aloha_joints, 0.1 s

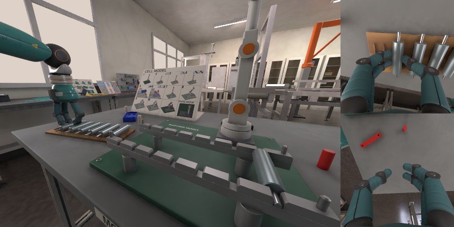R joints 94 130 -56 132 120 -89 60, 301 -402 192, 0 0 -100, 86 -51 0, 24, tips 0 -21 145, 12 20 146, -12 19 146. L joints 103 69 -85 71 -81 77 -82, 608 355 12, 1 0 -100, -28 -96 0, 17, tips 0 17 144, 12 -16 146, -12 -16 146. Torso joints 399. Base. Head -2 15. Camera 191 -3 162, 97 -3 -26, -3 -100 0
[1.796, 1.207, -1.491, 1.237, -1.409, 1.348, -1.436, 0.13, 0.000, 0.017, 0.144, 0.012, -0.016, 0.146, -0.012, -0.016, 0.146, 1.643, 2.268, -0.980, 2.296, 2.088, -1.550, 1.052, 0.19, 0.000, -0.021, 0.145, 0.012, 0.020, 0.146, -0.012, 0.019, 0.146, 0.399, 0.000, 0.000, 0.000, -0.032, 0.260]

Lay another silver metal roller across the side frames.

[1.796, 1.211, -1.491, 1.242, -1.407, 1.348, -1.435, 0.01, 0.000, -0.001, 0.137, 0.012, -0.002, 0.141, -0.012, -0.001, 0.141, 1.643, 2.268, -0.979, 2.296, 2.089, -1.551, 1.053, 0.19, 0.000, -0.021, 0.145, 0.012, 0.020, 0.146, -0.012, 0.020, 0.146, 0.399, 0.000, 0.000, 0.000, -0.032, 0.260]
